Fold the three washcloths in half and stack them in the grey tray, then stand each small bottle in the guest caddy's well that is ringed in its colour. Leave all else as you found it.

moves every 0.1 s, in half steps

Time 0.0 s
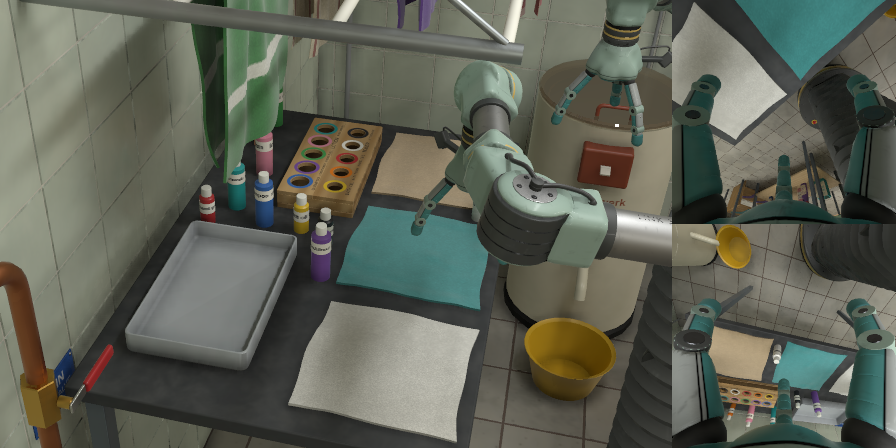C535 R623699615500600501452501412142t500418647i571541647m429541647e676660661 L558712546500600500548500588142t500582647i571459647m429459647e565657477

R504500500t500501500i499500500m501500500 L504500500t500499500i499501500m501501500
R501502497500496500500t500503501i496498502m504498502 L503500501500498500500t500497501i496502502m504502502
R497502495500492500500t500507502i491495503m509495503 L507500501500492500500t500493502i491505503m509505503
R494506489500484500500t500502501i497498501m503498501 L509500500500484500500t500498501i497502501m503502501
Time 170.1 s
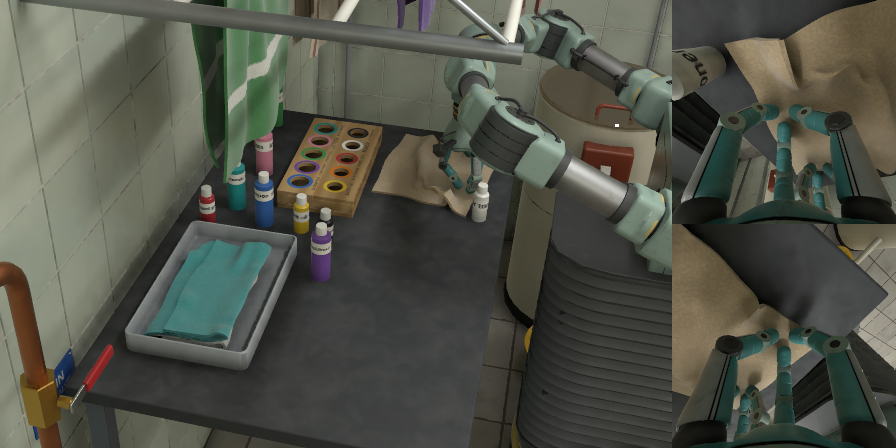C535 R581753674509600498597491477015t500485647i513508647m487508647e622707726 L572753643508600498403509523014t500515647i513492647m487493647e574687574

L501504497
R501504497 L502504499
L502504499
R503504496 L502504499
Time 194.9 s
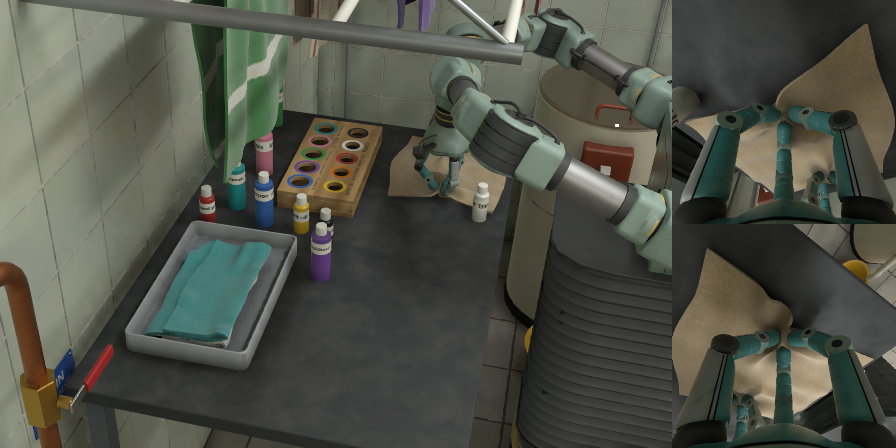C535 R569755680499600500597500477012t500485644i512507643m488506643e621706725 L559755642499600500403499523013t500515644i512493643m488493643e573688573

Rt500489503i511506503m489507503 Lt500511503i511494503m489494503
Rt500487503i511507503m488507503 Lt500512503i511493503m489493503
Rt500487504i511507504m489507504 Lt500512503i511492503m488492503
R500506500t500487504i511507504m489507504 L499506498t500512504i511492504m489492504
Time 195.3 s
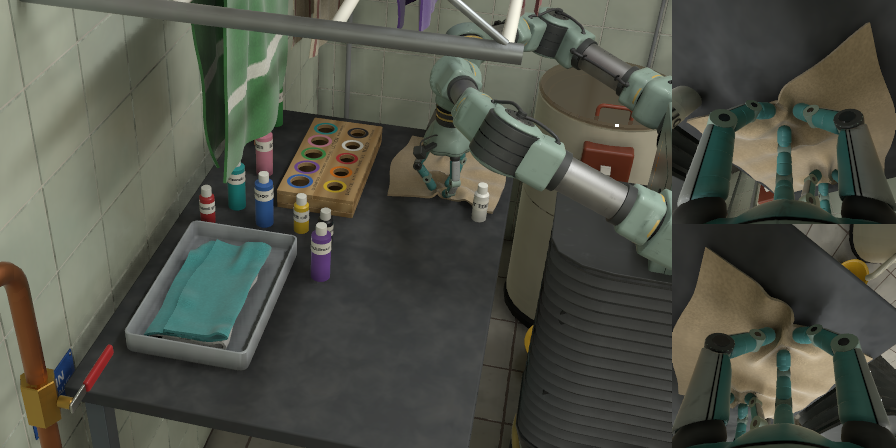C535 R569754680500600500597500477025t500479644i518510644m482510644e621706725 L560754642499600500403499523026t500521644i518490644m482490644e573688573

Rt500487504i511507504m489507504 Lt500511504i510493504m489493504
Rt500497501i502501501m498501501 Lt500502501i501499501m499499501
Rt500505499i494496498m506497498 Lt500493498i491505497m509505497
R500506500t500511496i487492494m513493494 Lt500487495i483510492m517510492
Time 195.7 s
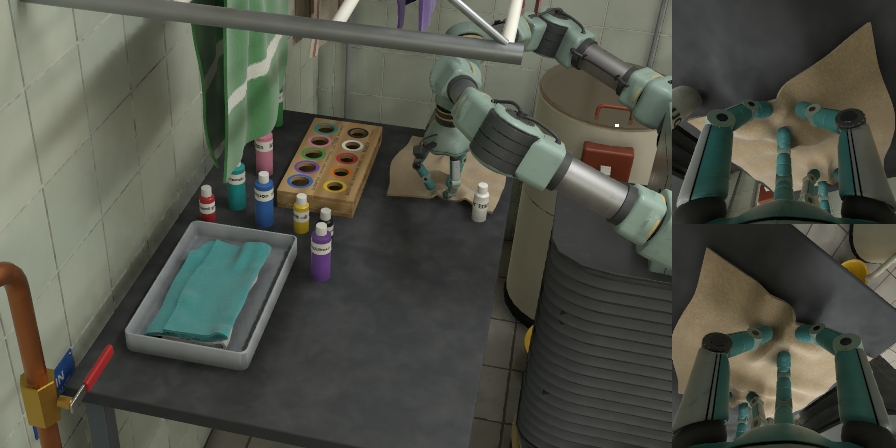C535 R569754680500600500597500477030t500477645i520512645m480511645e621706725 L560754642500600500403499523030t500523645i520489645m480489645e573688573

Rt500514495i483490492m518490492 L501506497t500486494i482511491m518511491
Rt500520490i478487486m522487486 Lt500482491i480512487m520512487
R505502497t500516492i484491490m516491490 L505502497t500488495i487506493m513506493
R507502496t500511495i489494494m511494494 L505502497t500493498i491503496m509503496
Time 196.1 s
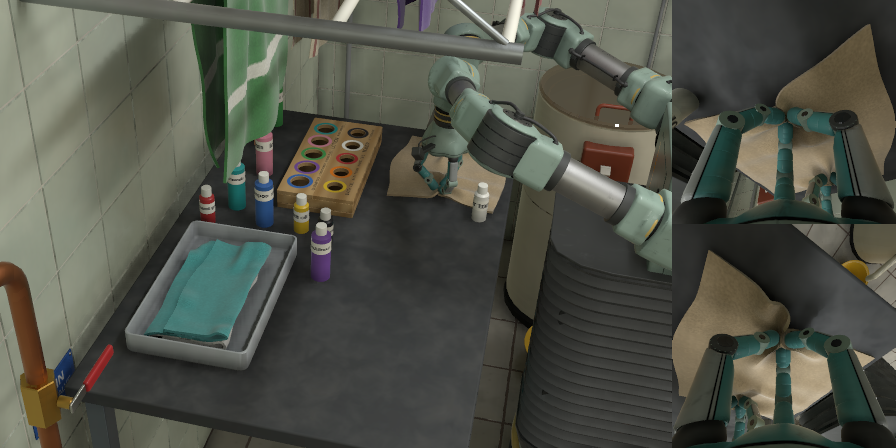C535 R569755680500600500597500477007t500485643i509504640m491504640e621706725 L559755642499600500403499523005t500513642i509497640m491497640e573688573

R505504497t500507497i493497497m507497497 Lt500496500i495501499m506501499
Rt500505499i496499499m504499499 L504506498t500498501i498499501m503499501
Rt500503500i499500501m501500501 Lt500500501i500498501m500498501
R504506498t500501501i501502502m499501502 Lt500501501i501498502m499498502
Rt500500501i502502502m498502502 L504506498t500502501i502497502m498497502
Rt500503500i499500500m501500500 Lt500502502i502497502
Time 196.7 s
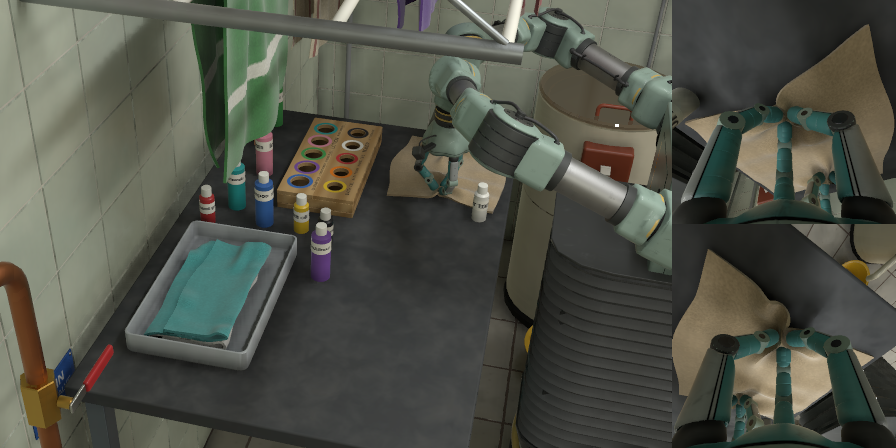C535 R569755680499600500597501477009t500485644i510506643m490505643e622706725 L559755642499600500403499523008t500513644i510495643m490495643e573688573

Rt500502500i499500500 Lt500504503i504496503m496497503
R504506498t500507497i493497497m507497496 Lt500504502i503497502m498498502
Rt500513494i486492492m514492492 Lt500498500i495502499m505502499
L503506496t500493497i489505495m511505494
Li491505495m510505495
Rt500520489i479488485m522488484 Lt500488494i484508490m516508490
Rt500522487i476487481m524487480 Lt500487494i483509489m517509489
Rt500524485i474485479m527485478 Lt500480488i475513481m525513480
Rt500525484i473485478m527485477 Lt500478486i472515477m528515476
Lt500477485i472515476
R504506500 Lm528515476
hold
L504506495
hold
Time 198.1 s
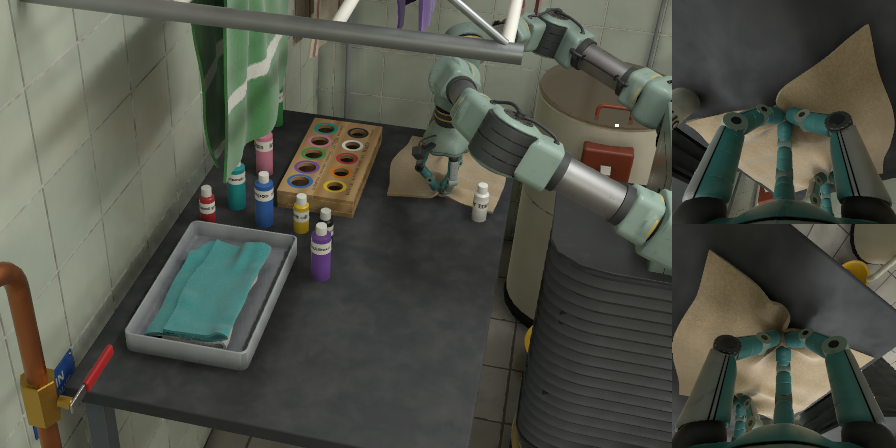C535 R569755680499600500597501477006t500487644i509505642m491504643e622706725 L559755642499600500403499523003t500511643i508497643m492497643e573688573

hold
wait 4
L503496496
L503494496498500496500
Rt500524485 L502488495
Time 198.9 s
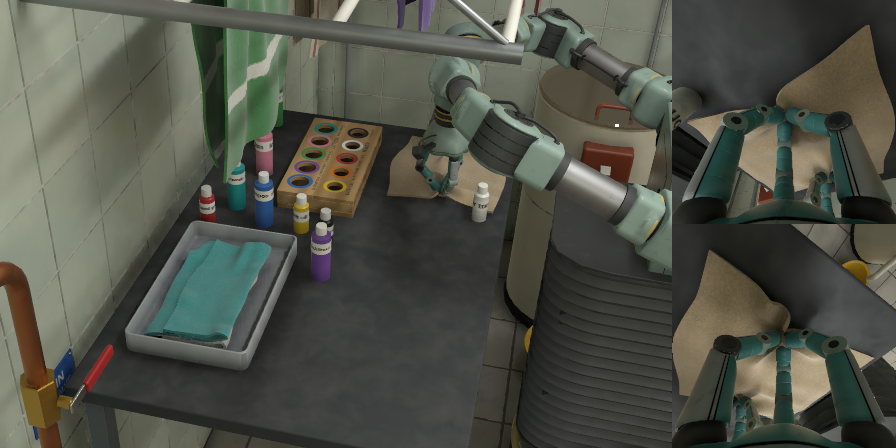C535 R569755680499600500597501477006t500487644i509505642m491504643e622706725 L559754642500600500403500523003t500511643i508497643m492496643e573688573

L503484496
L501478497499500498500
L502476499
L502478499
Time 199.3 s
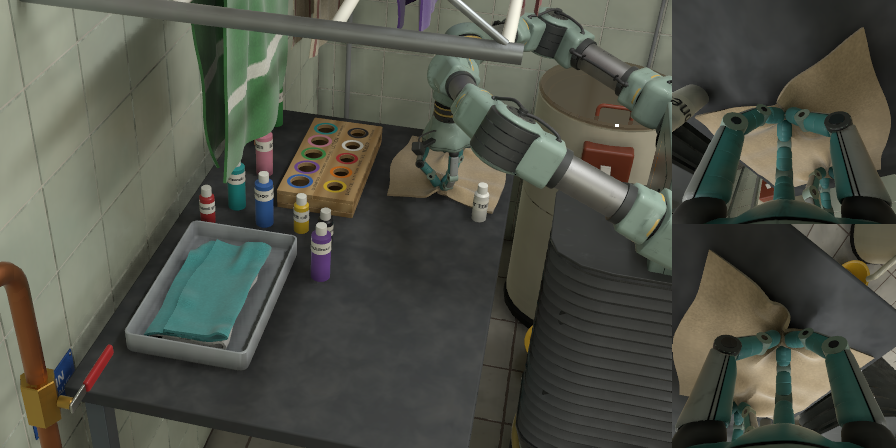C535 R569755680499600500597501477006t500487644i509505642m491504643e622706725 L559751642501600499403501523003t500511643i508496643m492496643e574687573

L502482499
hold
L501492497
hold
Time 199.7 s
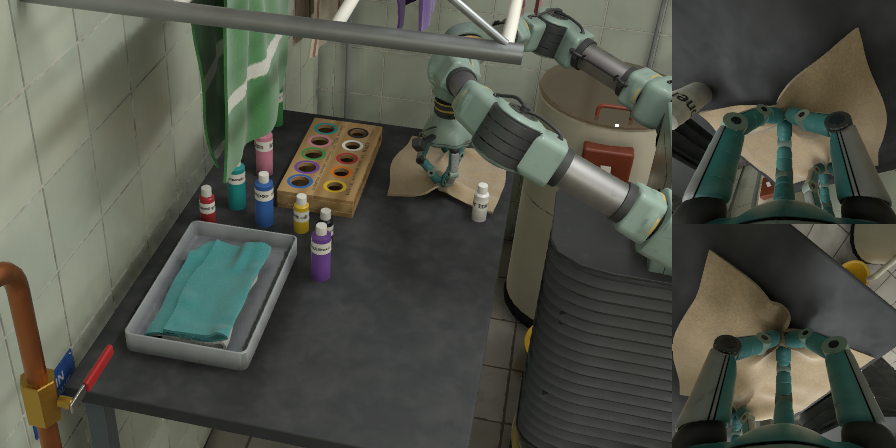C535 R569755680499600500597501477006t500487644i509505642m491504643e622706725 L559750642501600499403501523003t500511643i508496643m492496643e574686574

hold
hold
R504502500501502502500 L500496500502500504500
R503496501503502505500 L498494501502500508500
R498486501504500512500 L496492500505500513500
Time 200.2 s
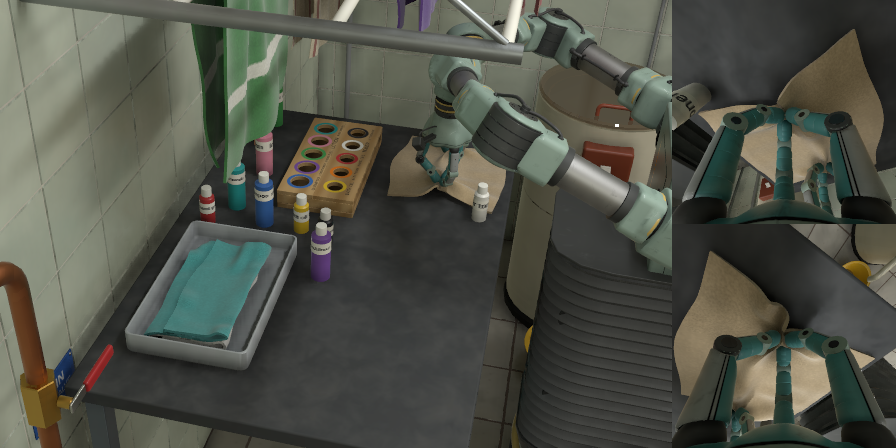C535 R569754680498600500597502476006t500487644i509505642m491504643e622706726 L559749642499600500403499523003t500511643i508497643m492496643e575685573

R495476503504500516500 L494488501506500519500
R490466503507500521500 L489486501506502524500
R487462500506500524500 L487484500508502527500
R484462500507500526500 L485482501509500529500
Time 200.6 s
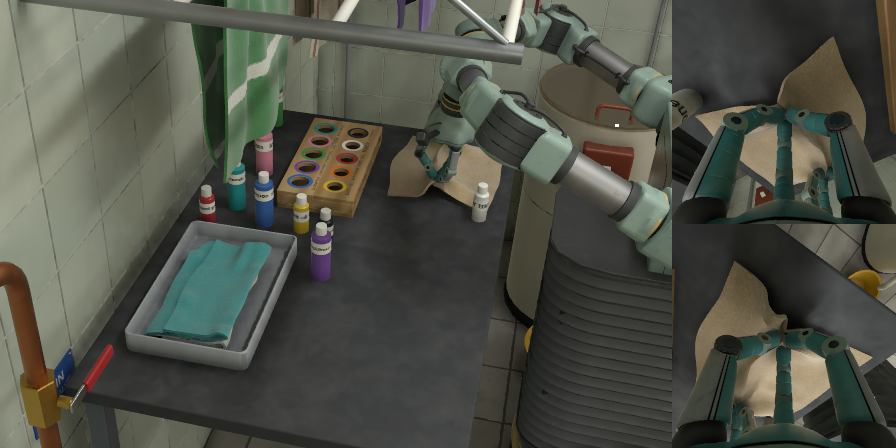C535 R567750681487599503596514477005t500487644i509505642m492504643e624705727 L557748642486599503404486524003t500511643i508497643m492496643e575683571

R480464502508500527500 L482480501509500529500
R479466502509500529500 L480478502507500530500
R475468504507500530500 L476476502507500530500
R472470504507500530500 L474476503507500530500
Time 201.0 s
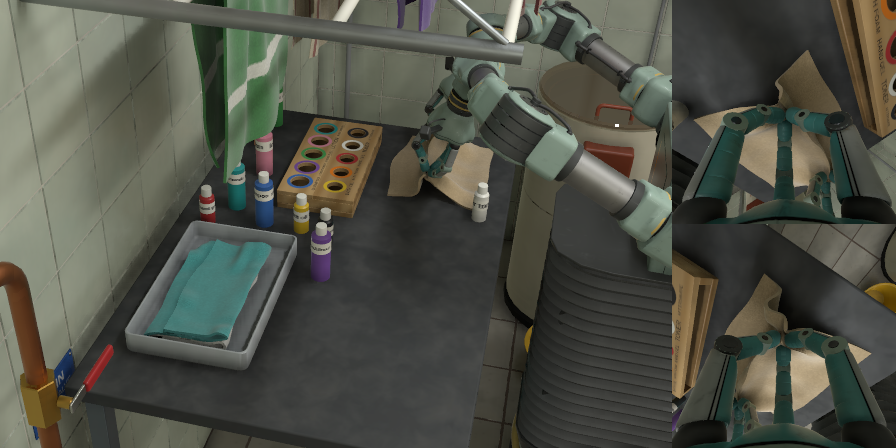C535 R562745682471596507593530478005t500487644i508505642m491504642e625703728 L553745643470595508408469522003t500511644i508497643m492497643e576680569

R471472502507500530500 L471474502507500530500
R469474501507500530500 L469472501507500530500
R468474499507500530500 L468470499507500530500
R469474497507500530500 L469470497507500530500
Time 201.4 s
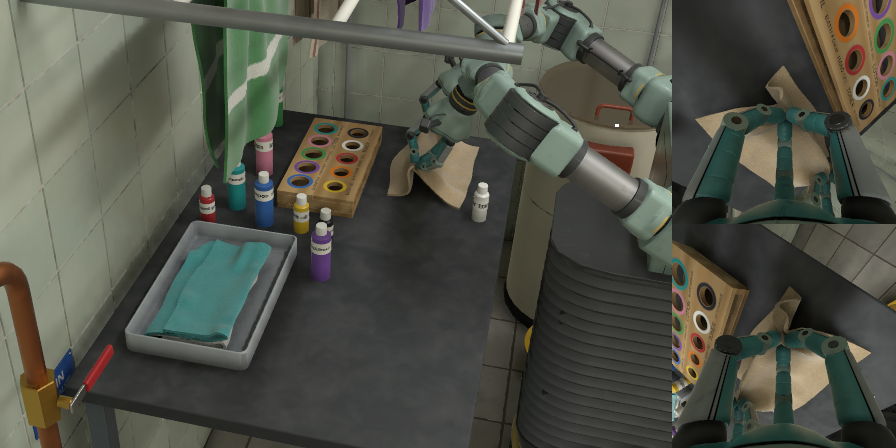C535 R557741682456589511587545479005t500487644i508504642m491504642e626703728 L547740644455589511414454521003t500511644i508497642m492497643e578677568

R469472494507500530500 L469468494507500530500
R469470489507500530500 L470468491507500530500
R469468485507500530500t500524484 L470466487507500530500
R466464475507500530500 L467464477507500530500
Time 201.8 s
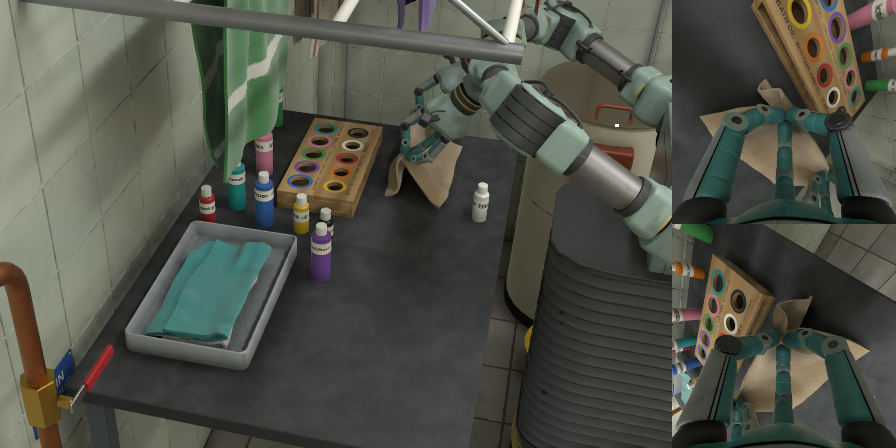C535 R551737681442580514578559481005t500487644i508504642m491504642e626703728 L542735643441580514423440519003t500511644i508497642m492497643e579674566

R463460465507500530500 L463462465509500529500
R461460457507500530500 L461460457508500527500
R460462451508500527500 L462460450507500526500
R462464446507500526500e465482460 L462462446505500527500
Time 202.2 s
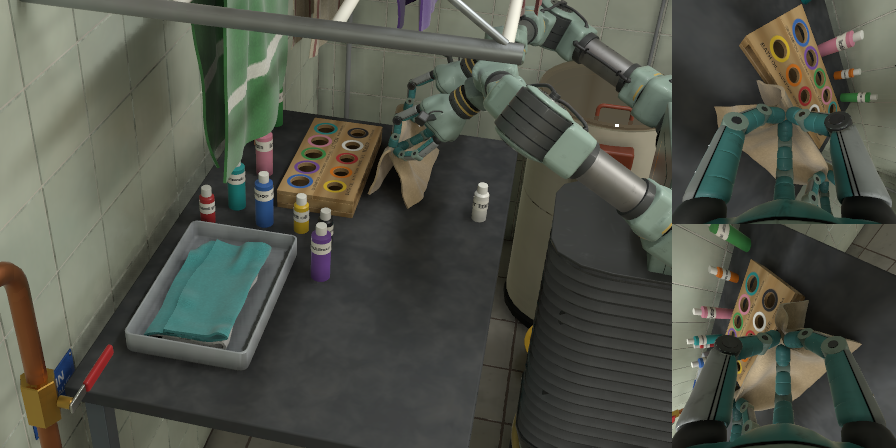C535 R544731675431570517568572484005t500487644i508504642m491504642e622701724 L535729636430569517433428516003t500511644i508497642m492497643e580672559

R464466442507500526500e467470456 L464466442505500527500
R467468438504500520500e469460451 L467470438504500520500
R469470435504500516500e469456446 L469472435503500514500
R472474431503500510500e466460441 L473474433503500510500
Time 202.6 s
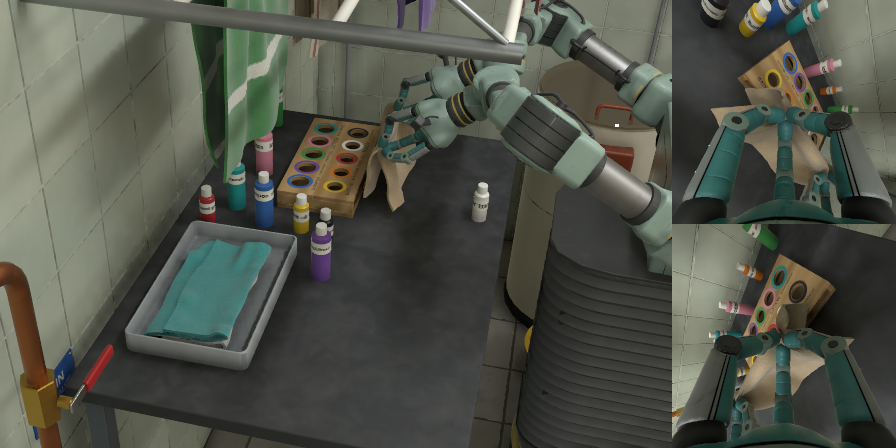C535 R539726665424562519560579486005t500487644i508504642m491504642e617695717 L529724627423561519441421514003t500512644i508497642m492497643e581670549

R475478429502500508500e467462438 L476476431502500508500
R481480431501500506500e472462440 L481480431501500506500
R485484435501498506500e474468444 L485484435501500506500
R490488448e480476454 L489488447
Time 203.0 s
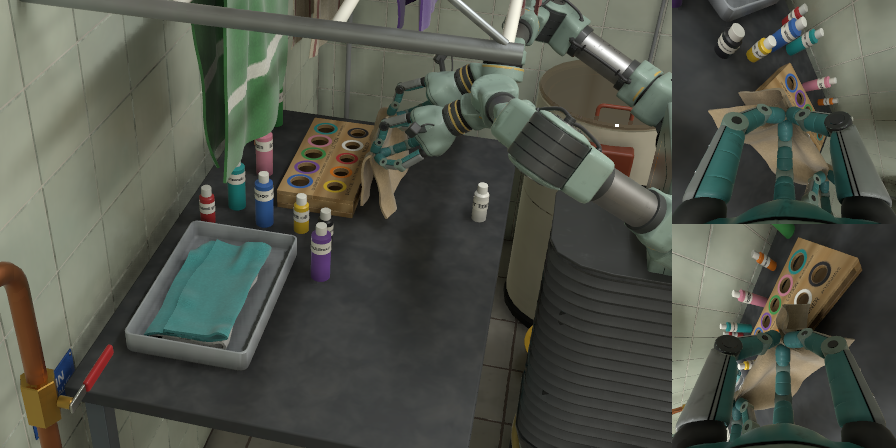C535 R535723654421559520557581487005t500487644i508504642m491504642e612689707 L526722616421558520444419514003t500512644i508497642m492497643e582671538

R494492460e485482465 L494492460
R498494476499500503500 L498494476
L501496488
hold
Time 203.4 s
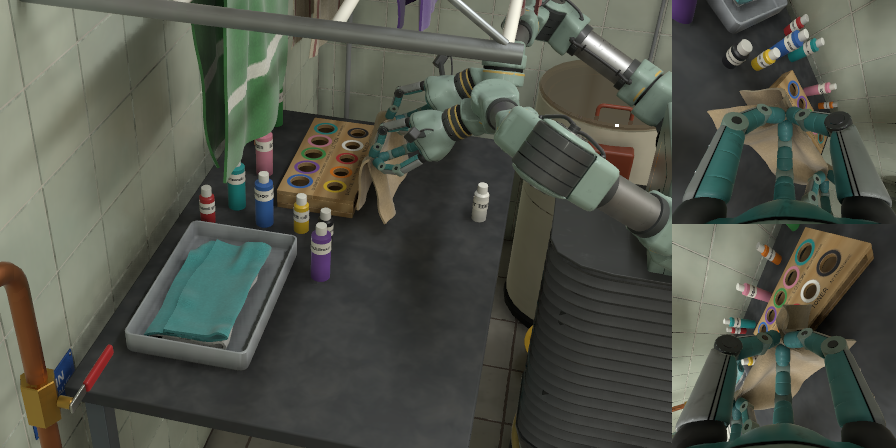C535 R534723651421558519556581487005t500487644i508504642m491504642e611686703 L525721612421558520444418514003t500512644i508497642m492497643e583671533

hold
hold
hold
hold
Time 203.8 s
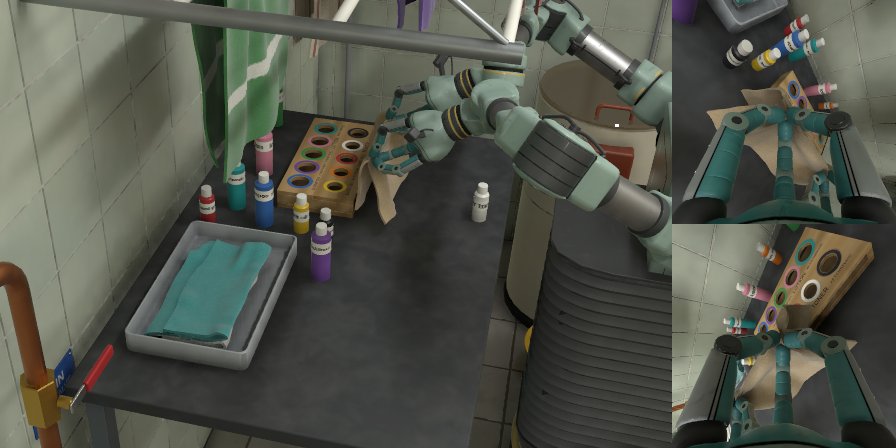C535 R534722650421558519556582487005t500487644i508504642m491504642e611686703 L525721612421558520444418514003t500512644i508497642m492497643e583671533

R502498504
hold
hold
L502498499501500502500
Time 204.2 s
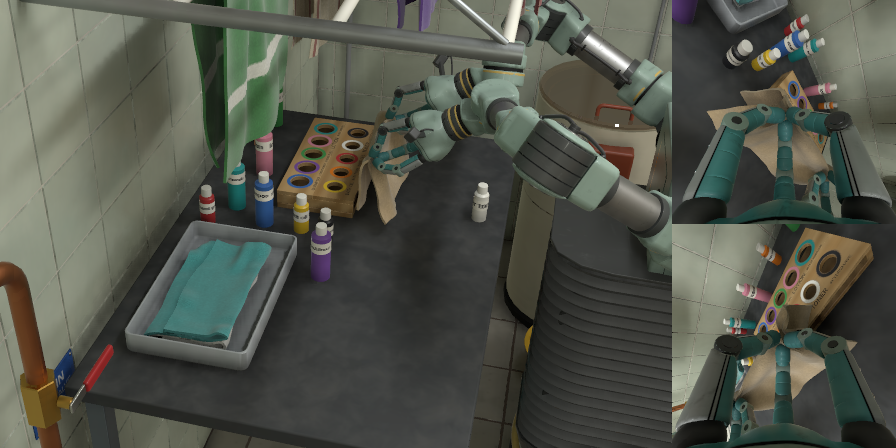C535 R534723651421558519556582487005t500487644i508504642m491504642e611686703 L525721612421558520444418514003t500512644i508497642m492497643e583671533

hold
L502498499
hold
hold
B500501500
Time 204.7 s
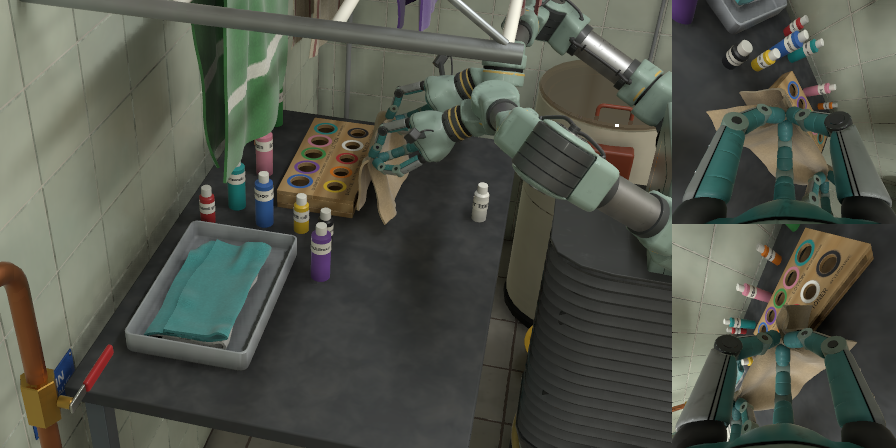C535 R534723651421558519556582487005t500487644i508504642m491504642e611686703 L525721612420557520445418513003t500512644i508497642m492497642e583671533

B497509500
B492523500
R504494491 B487537500
B484547501
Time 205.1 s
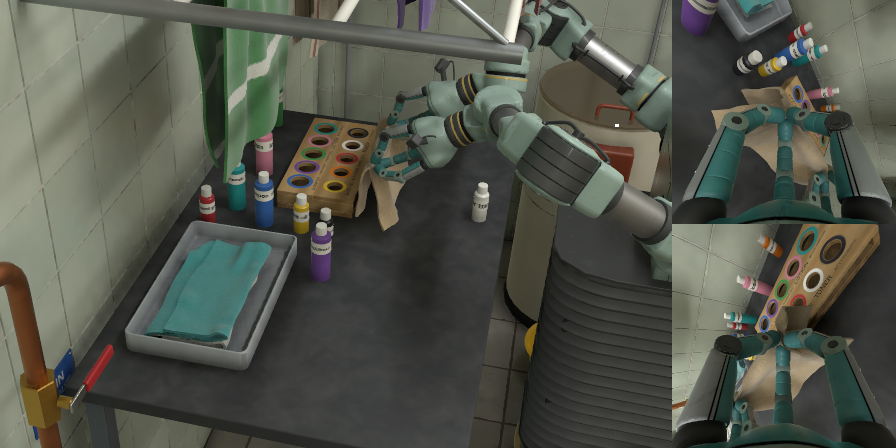C535 R535723643421558519556581486005t500487644i508504642m491504642e612686694 L526721604420557519445418514003t500512644i508497642m492497642e584671523

B482550501
B484546500
B487536500
B493521500
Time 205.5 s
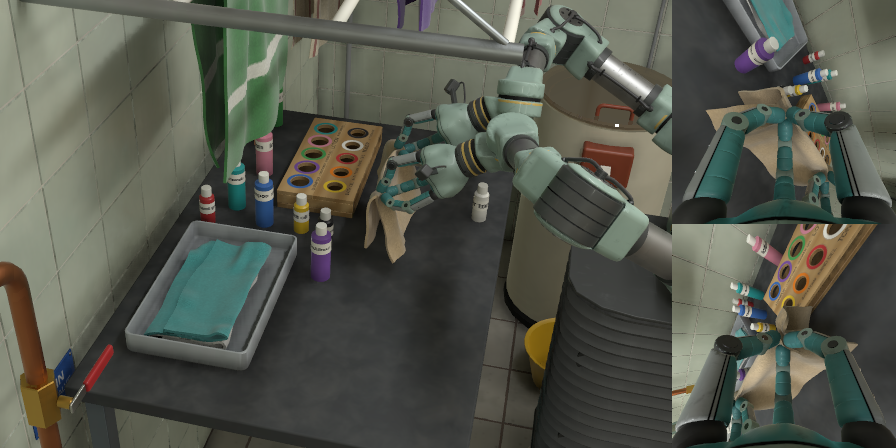C535 R537722620421558520556582487005t500487644i508504642m491504642e614686673 L528721581420557520445418513003t500512644i508497642m492497642e586671503

B498510500
B500510500
R501500502500500500500 B500521501
B500534502
